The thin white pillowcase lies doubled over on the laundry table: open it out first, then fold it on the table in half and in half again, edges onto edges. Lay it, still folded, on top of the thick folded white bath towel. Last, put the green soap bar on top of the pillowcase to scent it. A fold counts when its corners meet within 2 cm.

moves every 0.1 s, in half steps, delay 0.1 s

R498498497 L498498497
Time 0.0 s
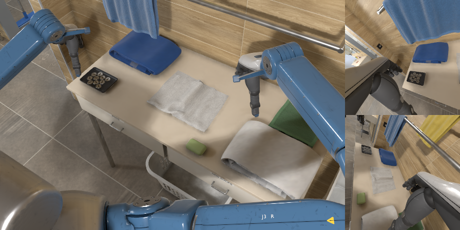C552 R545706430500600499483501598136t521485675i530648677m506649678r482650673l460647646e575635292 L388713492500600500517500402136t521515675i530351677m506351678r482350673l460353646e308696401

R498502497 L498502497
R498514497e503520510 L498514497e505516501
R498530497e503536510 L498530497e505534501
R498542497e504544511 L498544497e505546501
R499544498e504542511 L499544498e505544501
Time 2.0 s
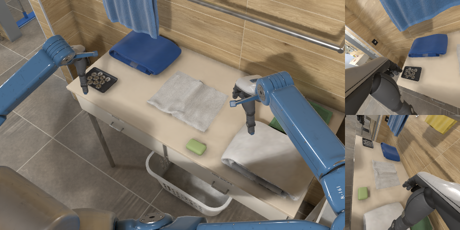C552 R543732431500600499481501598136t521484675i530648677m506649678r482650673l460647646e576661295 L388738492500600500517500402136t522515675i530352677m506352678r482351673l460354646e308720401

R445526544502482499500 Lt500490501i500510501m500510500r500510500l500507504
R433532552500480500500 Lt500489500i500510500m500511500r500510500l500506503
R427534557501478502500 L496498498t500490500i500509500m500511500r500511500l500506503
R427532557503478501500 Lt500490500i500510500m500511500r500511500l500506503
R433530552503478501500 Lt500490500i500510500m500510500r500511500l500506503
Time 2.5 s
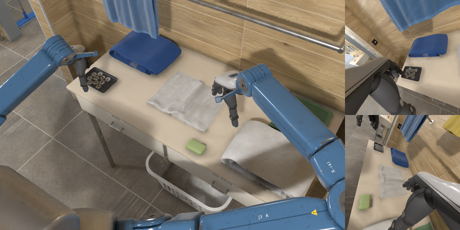C552 R526741446500600498463502593136t521484675i530648677m506649678r482650673l460647646e583673318 L387738492500600500517500402109t522499677i530369678m506369678r482368673l460363651e308720401

R437528547503480501500e517584590 Lt500489500i500511500m500511500r500510500l501507503
R450522537504484502500 L500498496t500489500i500511500m500511500r500510500l501508503
R468512521504492502500 Lt500489500i500511500m500511500r500511500l500509502
R483504510503496501500 Lt500490500i500511500m500511500r500511500l500510501
R484502505503496501500e503546528 Lt500490500i500510500m500511500r500511500l500510500
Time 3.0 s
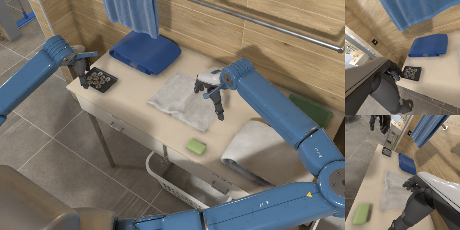C552 R515747456500600499452501588136t521484675i530648677m506649678r482650673l460647646e585689334 L388738492500600500517500402075t522482677i530386678m506386678r482385673l461378656e308720401

R485504506503496501500e504562530 Lt500490500i500510500m500511500r500511500l500509499
R488506507503496501500e504574530 Lt500491500i500511500m500511500r500511500l500510500
R491506505 Lt500491500i500506500m500505500r500505500l500510500
R490506503500496500500e497510518 Lt500501500i500501500m500501500r500504500l500505500
R486504504500494500500e495482515 Lt500495499i500505499m500502499l500506500
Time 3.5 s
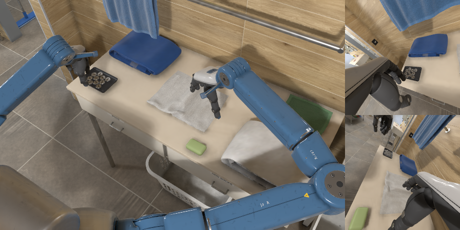C552 R512749459499600500449500586136t521484675i530648677m506649678r482650673l460647646e586701340 L388738492500600500517500402050t522469677i530399678m506399678r482398673l461393655e308720401

R484504505 Lt499500500i500502500m500502500r500501500l500501500
R485504506502496499500 Lt500501500i500501500m499500500l500503500
R485506506503496501500 Lt500494499i500503499m500502500
R479512512503492501500 Lt500498500i500499500m500500501
R471520522501490502500 Lt500496500i500501500m500501500
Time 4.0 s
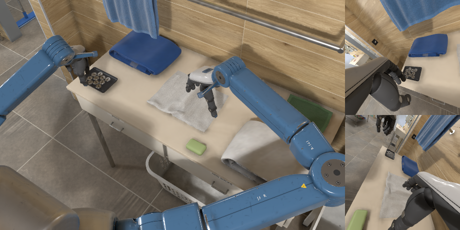C552 R508751462500600500444500583136t521484675i530648677m506649678r482650673l460647646e583690343 L387738492500600500517500402043t522466676i530403677m506401678r482399673l461397655e308721401

R465524528501490502500 Lt500501501i500498501
R461528528503488501500e467442550 L496498498
R453540535503484501500e454436567
R448552545504480502500e439432585 L498496497
R444562550504478502500e434450593
